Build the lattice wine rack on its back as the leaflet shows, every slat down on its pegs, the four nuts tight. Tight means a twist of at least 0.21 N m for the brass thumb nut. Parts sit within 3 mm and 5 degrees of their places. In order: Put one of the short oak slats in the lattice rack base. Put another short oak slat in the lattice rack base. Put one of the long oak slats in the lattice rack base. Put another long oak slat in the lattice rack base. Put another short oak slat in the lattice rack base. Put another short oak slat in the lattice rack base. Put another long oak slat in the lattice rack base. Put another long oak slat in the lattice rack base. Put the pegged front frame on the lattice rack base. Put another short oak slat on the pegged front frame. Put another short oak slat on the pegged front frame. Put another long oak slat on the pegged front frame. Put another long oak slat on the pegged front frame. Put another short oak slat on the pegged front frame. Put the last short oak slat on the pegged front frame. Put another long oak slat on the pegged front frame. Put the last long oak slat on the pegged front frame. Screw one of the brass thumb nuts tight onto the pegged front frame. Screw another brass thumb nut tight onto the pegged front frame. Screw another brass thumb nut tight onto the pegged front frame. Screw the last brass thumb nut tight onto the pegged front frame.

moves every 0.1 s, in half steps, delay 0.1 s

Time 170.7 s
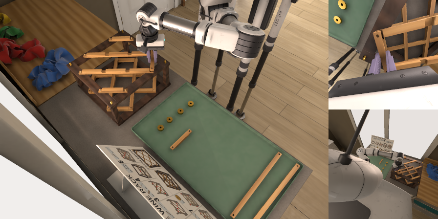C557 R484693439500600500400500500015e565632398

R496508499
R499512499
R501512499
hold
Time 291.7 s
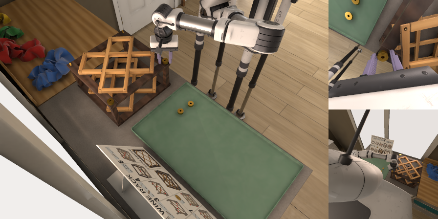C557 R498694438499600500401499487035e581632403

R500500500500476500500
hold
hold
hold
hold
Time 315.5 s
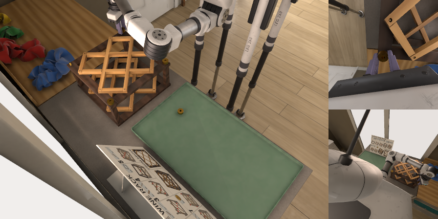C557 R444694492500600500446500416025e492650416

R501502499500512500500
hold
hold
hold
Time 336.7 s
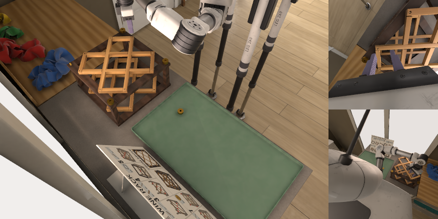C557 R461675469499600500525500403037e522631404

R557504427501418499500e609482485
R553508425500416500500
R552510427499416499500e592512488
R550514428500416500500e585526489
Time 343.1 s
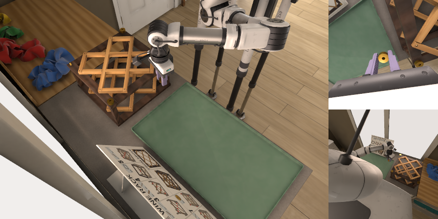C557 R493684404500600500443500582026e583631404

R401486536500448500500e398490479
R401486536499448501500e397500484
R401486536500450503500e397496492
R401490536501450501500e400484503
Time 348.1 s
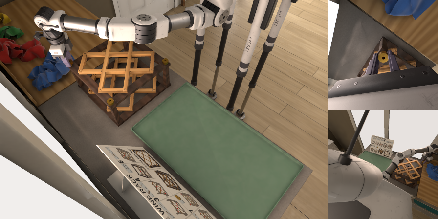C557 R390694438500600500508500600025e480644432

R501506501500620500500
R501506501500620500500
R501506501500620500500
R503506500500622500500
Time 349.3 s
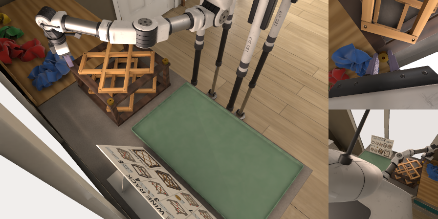C557 R391694438500600500537500407025e481647430

R503506500501526499500
hold
hold
R503506500499500499515
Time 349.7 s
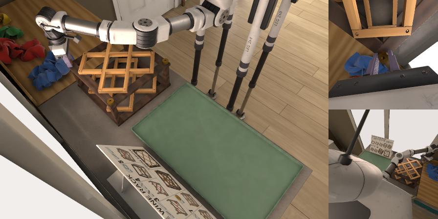C557 R391694438499600500516500401025e481647430

R503506500499500499510
hold
R503504500501500499500
R500498500500492500500
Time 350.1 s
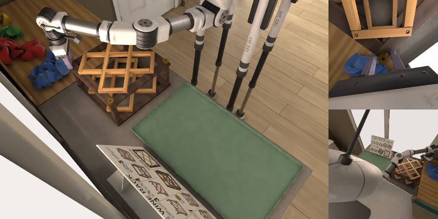C557 R391695438500600499516499401035e481648430

R500498500500450500500
R500498500500406500500
R499500499500386500500
R499500499500382500500
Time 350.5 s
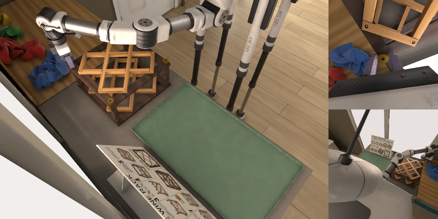C557 R391694438500600500560500420035e481647430

R500500500500382500500
R500498500500380500500
R500500500500380500500
R500500500500382500500
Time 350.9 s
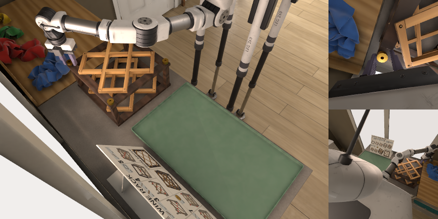C557 R391694438500600500600500497035e481646430

R499500499501382501500
R497500500501380501500
R500500500500380500500
R500500500500382500500
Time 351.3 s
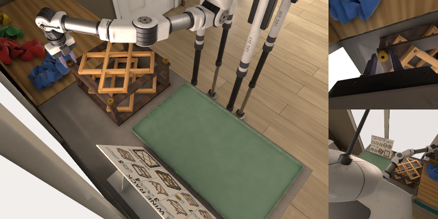C557 R391694438500600501565499576035e481645431

R500500500500382500500
R499500499500380500500
R499498499500380500500
R500500500500382500500
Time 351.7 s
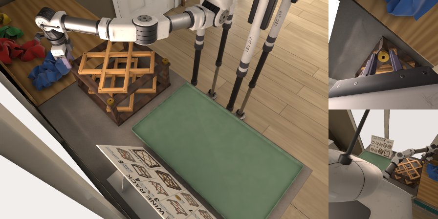C557 R391694438500600500481500598035e481644431

R500500500500382500500
R500500500500382500500
R500498500500380500500
R500498500500380500500
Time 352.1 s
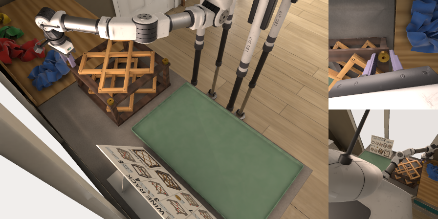C557 R391694438500600500412500547035e481643431

R500500500500382500500
R500502500500382500500
R500500500500382500500
R500498500500390500465
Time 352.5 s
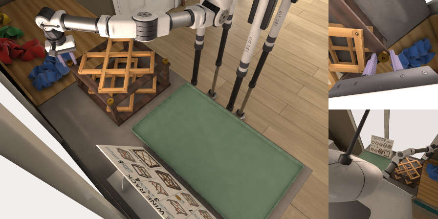C557 R391694438499600500408499460035e481641432

R500498500500430500500
hold
R500502500500496500500
hold
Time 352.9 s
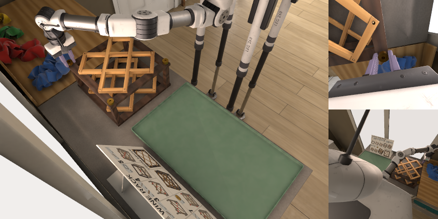C557 R391694438500600500433499426026e481640432

hold
R500502500501508499500
R500502500500550500500
R500502500500596500500
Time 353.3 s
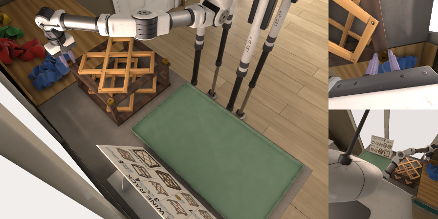C557 R391694438500600500428500431026e481640432

R500502500500616500500
R500502500500618500500
R501504499499618499500
R503504500499620499500
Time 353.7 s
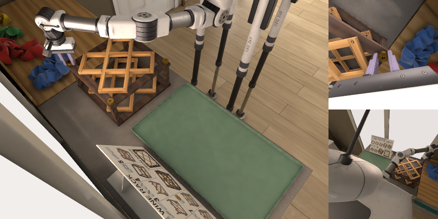C557 R391694438499600500400499509025e481642432

R503504500500620500500
R503502500500620500500
R503502500499618499500
R503502500499618499500
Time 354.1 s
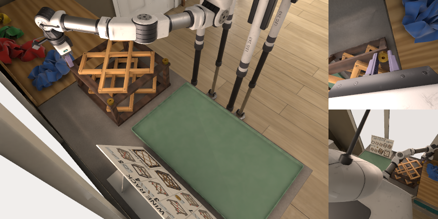C557 R390694438499600500445499583025e481643431

R503502500499620499500
R504502499499620499500
R504502499499618499500
R503502497499618499500
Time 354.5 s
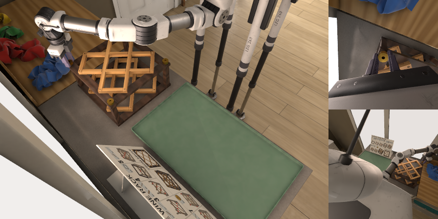C557 R390694438500600501531500595025e480645431

R503502497500620500500
R503502497500620500500
R503502497499618501500
R501502496499618501500
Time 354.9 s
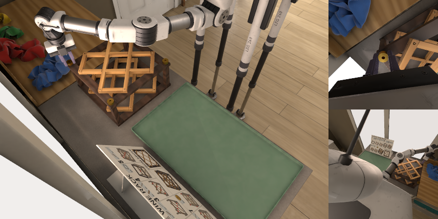C557 R391694439500600501594500535025e480646431

R501502496500620500500
R501502496500620500500
R500502497499618501500
R500502497499618501500
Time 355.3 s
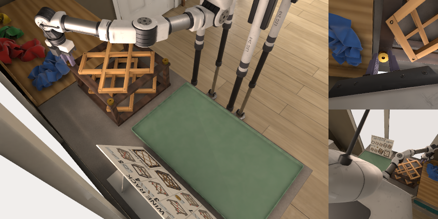C557 R391694438500600500586500449025e480647431

R500502497500618500500
R500502497500610500515
R500502497499570501510
R500502497500526500500
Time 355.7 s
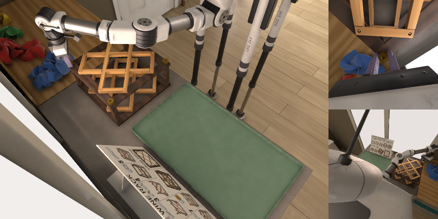C557 R391694438500600500521500402025e480648431

R499502499500504500500
hold
hold
R500500500
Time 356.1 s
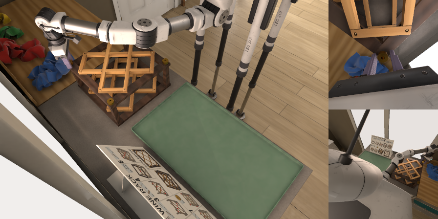C557 R391694438500600500516500401035e480648431

hold
hold
R500500500500450500500
R500500500500400500500
R500500500500382500500
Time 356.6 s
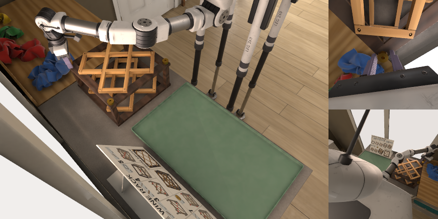C557 R391694438500600500541500409035e480648431

R500500500500382500500
R500498500500382500500
R500498500500380500500
R500498500500380500500
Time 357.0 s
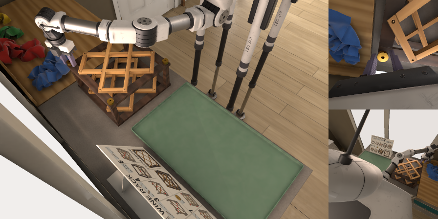C557 R391694438500600500597500474035e480647431

R500500500500382500500
R500500500500382500500
R500500500500380500500
R500500500501380501500
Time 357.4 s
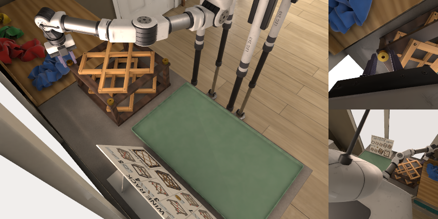C557 R391694438501600500580499560035e480646431

R500500500499382501500
R500500500500382500500
R500498503500382500500
R500498500500380500500
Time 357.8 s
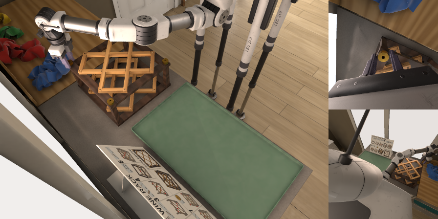C557 R391694438500600500504500600035e480645431

R500500500500380500500
R500500500500382500500
R500498500500382500500
R500498500500380500500
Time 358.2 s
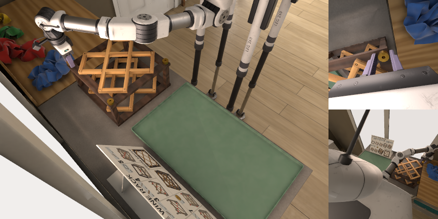C557 R391694438500600500424500565035e481643431

R501500499500380500500
R501500499500382500500
R501500499500382500500
R500500500500382500500
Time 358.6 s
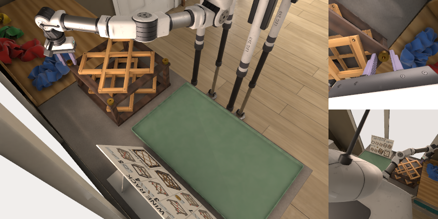C557 R391694438500600500402500481035e481642431

R499500501500390500465
R500500500500430500500
R500500500500474500500
hold
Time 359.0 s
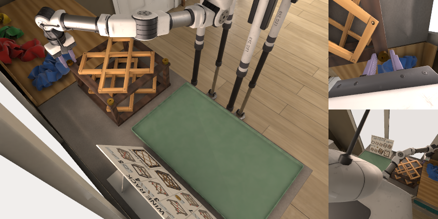C557 R391694438500600500433500426031e481640432

hold
hold
R500500500500508500500
R500502500500550500500
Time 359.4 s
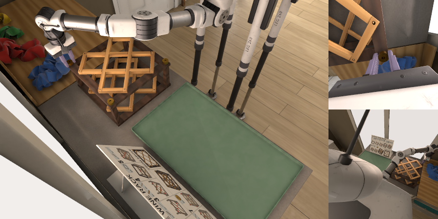C557 R391694438500600500433500426026e481640432

R500502500500596500500
R500502500500616500500
R501504501500618500500
R501504501500620500500
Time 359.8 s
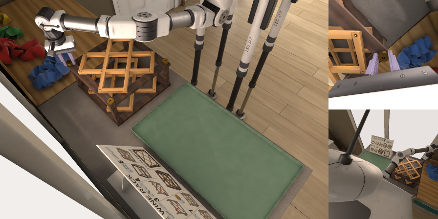C557 R391694438499600500401499486026e481642432

R501502501499620499500
R503502500499620499500
R503504500499620499500
R503502500499620499500
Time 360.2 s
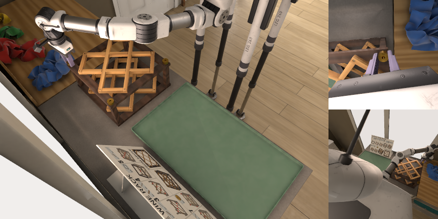C557 R391694438499600500428499569025e481643431

R503502500499620499500
R503502500499620499500
R503502500499620499500
R503502500499618499500
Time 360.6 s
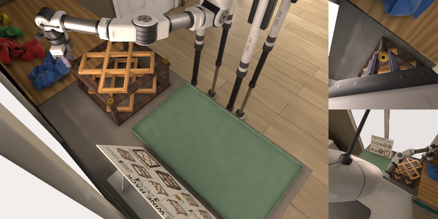C557 R391694438499600501509500600025e481644431

R501502499499618499500
R501502499499620499500
R501502499500620500500
R501502499500620500500
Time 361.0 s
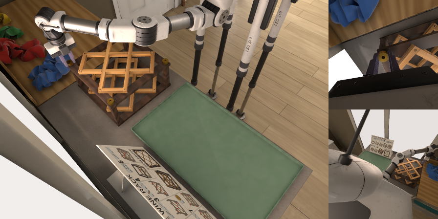C557 R391694438500600500583500555025e480646431

R501502499500620500500
R501502499500618500500
R501502499500618500500
R501502499500620500500
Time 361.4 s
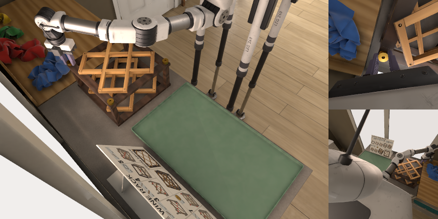C557 R391694438501600500595500469025e480647431

R501502499500620500500
R501502499500618500500
R500502497500610500515
R500502497500570500510
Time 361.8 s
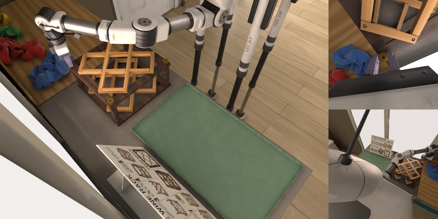C557 R391694438500600500536500407025e480647431

hold
hold
hold
hold
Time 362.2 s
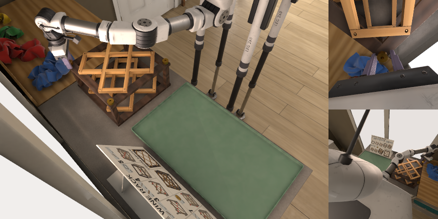C557 R391694438500600500516500401035e480648431

hold
hold
R500500500500452500500
R500500500500402500500
R500500500500382500500
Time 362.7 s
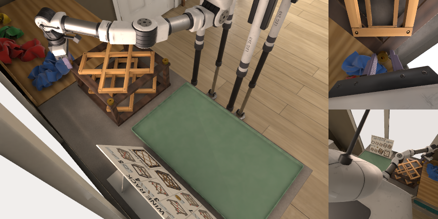C557 R391694438500600500530500405035e480648431

R500500500500380500500
R500500500500380500500
R500498500500382500500
R500498500500382500500
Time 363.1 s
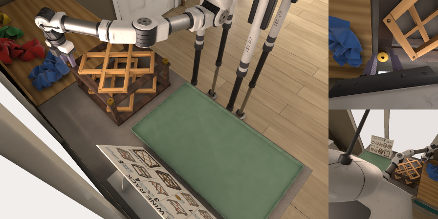C557 R391694438501600500593499464035e480647431

R500500500500382500500
R500502500500380500500
R500502500499380501500
R500500500499382501500
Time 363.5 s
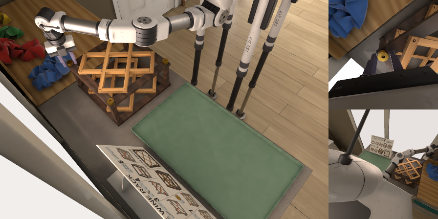C557 R391694438501600500586499550035e480646431

R500498500500382500500
R501498499500380500500
R500498500500380500500
R500500500501382501500
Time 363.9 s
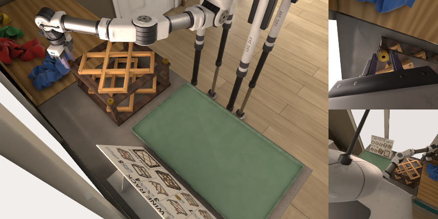C557 R391694438500600500514500599035e480645431

R500500500500382500500
R500500500500382500500
R499500501500380500500
R500500500500380500500
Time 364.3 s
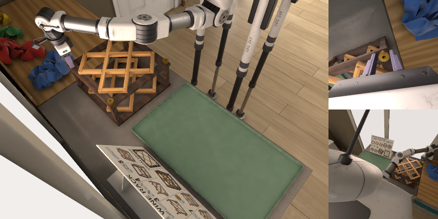C557 R391694438500600500432500573035e481643431

R500500500500382500500
R500498500500382500500
R500498500500380500500
R500500500500380500500
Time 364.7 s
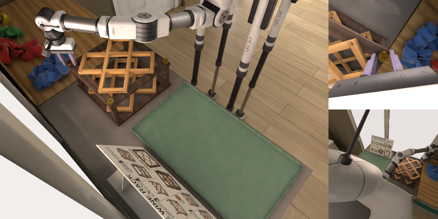C557 R391694438500600500400500492035e481642432

R501500501500390500465
R500500500500432500500
R501500499500476500500
R500500500
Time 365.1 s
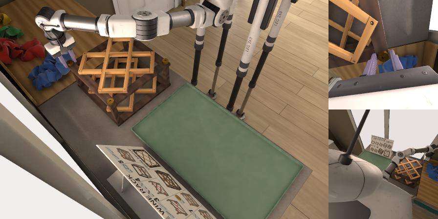C557 R391694438500600500432500427033e481641432

hold
hold
R500500500500508500500
R500500500500550500500
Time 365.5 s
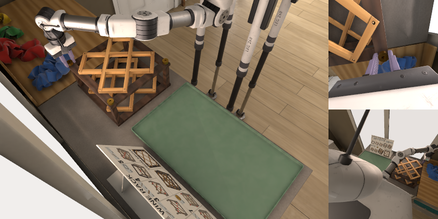C557 R391694438500600500432500426026e481641432

R500502500500594500500
R500502500500614500500
R500502500500618500500
R500502500500620500500
